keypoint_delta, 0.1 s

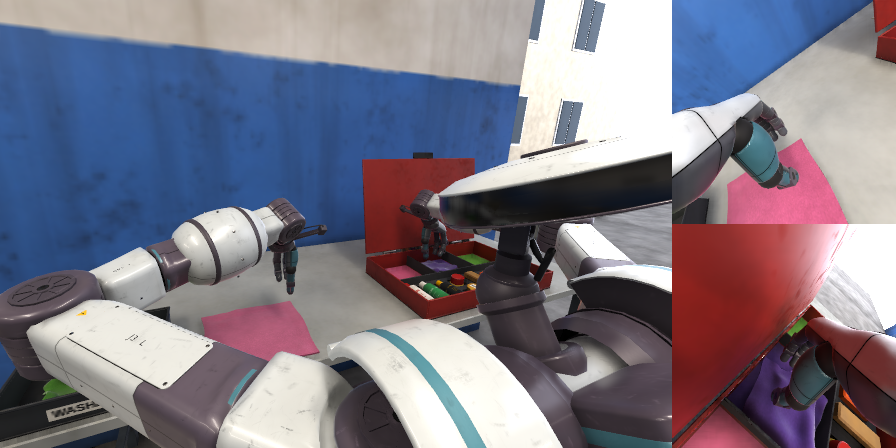R 409 473 1239, -1 100 -2, 79 2 62, 52, tips 21 22 153, 30 95 155, 6 95 154. L -135 429 864, 3 100 1, 35 0 -94, 65, tips 21 -15 154, 30 -101 155, 6 -100 155. Base. Camera 1361, 1 28 96, 100 -2 0

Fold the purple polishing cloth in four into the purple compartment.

R493512497497499498504499503t500500500i500500500m500500500 L500500500499500504502500495t500501500i500499500m500500500 B500500500
